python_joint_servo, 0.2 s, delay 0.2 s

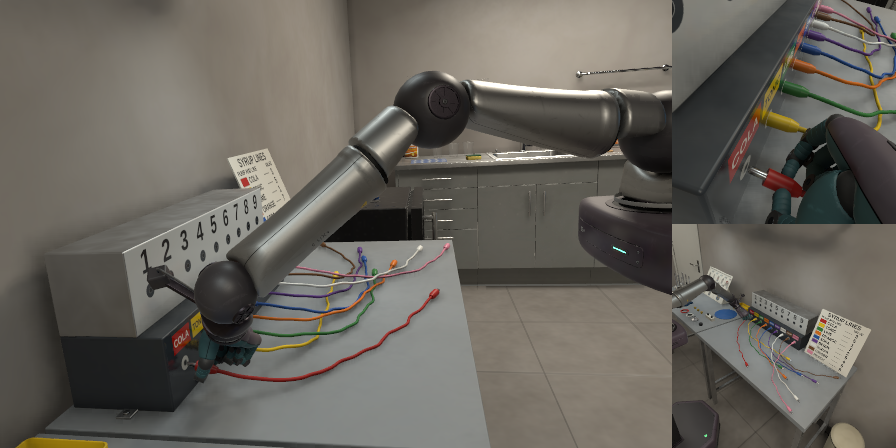R joints -12 81 11 44 116 -66 -25, 754 53 36, 43 -7 -90, -15 -99 0, 3, tips 18 34 106, 18 58 108, 7 45 63, -10 42 56, -22 41 51. Torso joints 806. Base. Camera 486 750 416, 7 -97 -21, -100 -6 -7
arm.servo_j([-0.213, 1.415, 0.199, 0.776, 2.033, -1.155, -0.438])
arm.gripper.move(0.003)
arm.move_thumb(0.018, 0.034, 0.106)
arm.move_index(0.018, 0.058, 0.108)
arm.move_middle(0.007, 0.045, 0.063)
arm.move_ring(-0.010, 0.042, 0.056)
arm.move_little(-0.022, 0.041, 0.051)
torso.move(0.806)
base.move(0.000, 0.000, 0.000)

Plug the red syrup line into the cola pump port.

arm.servo_j([-0.210, 1.431, 0.206, 0.726, 2.040, -1.177, -0.467])
arm.gripper.move(0.000)
arm.move_thumb(0.019, 0.050, 0.097)
arm.move_index(0.022, 0.041, 0.098)
arm.move_ring(-0.010, 0.043, 0.056)
arm.move_little(-0.021, 0.041, 0.051)
